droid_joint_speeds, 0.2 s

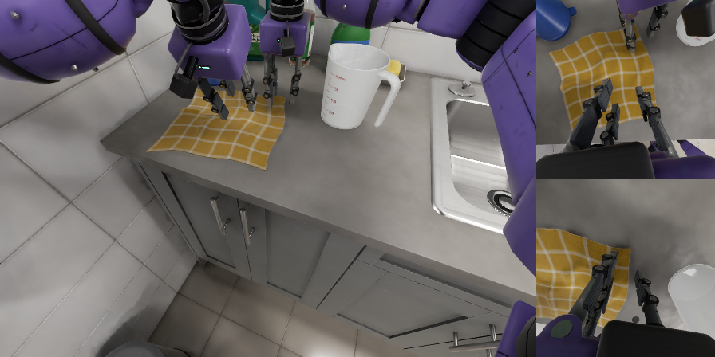R joints 108 72 -64 84 -87 96 -108, 671 -257 38, 0 0 -100, -57 -82 0, 38. L joints 118 43 -61 104 -104 85 -130, 596 -126 97, 32 -28 -91, -60 -80 3, 39. Torso joints 345. Camera 197 -28 354, 59 -24 -78, -37 -93 0

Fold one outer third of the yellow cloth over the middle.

[-0.01, 0.00, 0.00, 0.01, 0.00, -0.01, 0.00, 0.70, -0.01, -0.67, 0.05, -0.42, 0.45, 0.89, 0.28, 0.70, 0.005]
